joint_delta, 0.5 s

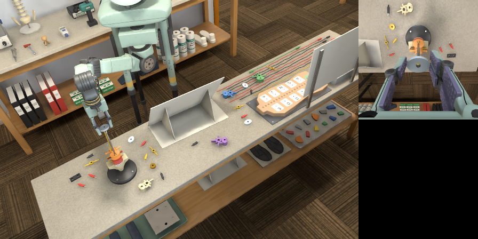R joints 47 114 -73 61 -75 115 -8, 787 -131 1105, 0 0 -100, 48 -88 0, 44. Torso joints 616. Base. Camera 1714 262 2039, -70 -5 -71, 4 99 -11

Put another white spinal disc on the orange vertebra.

R508492498518497490502497
